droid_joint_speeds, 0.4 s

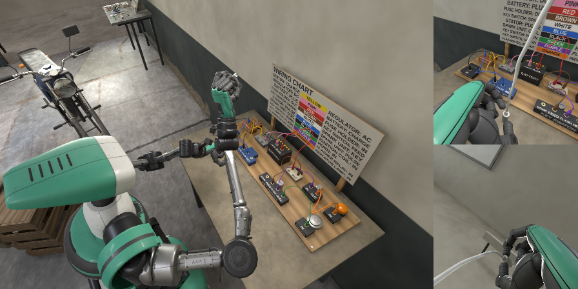R joints 102 42 -66 102 -65 -35 97, 576 -59 627, 87 17 47, -49 41 77, 2, tips 18 33 107, 22 55 106, 6 45 63, -10 43 56, -22 42 50. L joints 59 12 -44 116 13 -104 100, 541 -24 198, 32 -54 -78, -82 -57 6, 12, tips 18 -28 106, 18 -66 108, 6 -43 74, -10 -40 66, -21 -40 59. Torso joints 209. Base. Camera 159 -554 984, 38 59 -72, 79 -61 -8

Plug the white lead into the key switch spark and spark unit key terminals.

[0.00, 0.00, 0.00, 0.00, 0.00, 0.00, 0.00, 0.99, 0.000, 0.000, 0.000, 0.000, 0.000, 0.000, 0.000, 0.000, 0.000, 0.000, 0.000, 0.000, 0.000, 0.000, 0.000, -0.07, 0.06, -0.03, 0.10, -0.11, 0.13, 0.05, 0.88, 0.000, 0.000, 0.000, 0.000, 0.000, 0.000, 0.000, 0.000, 0.000, 0.000, 0.000, 0.000, 0.000, 0.000, 0.000, 0.000, 0.000, 0.000, 0.000]
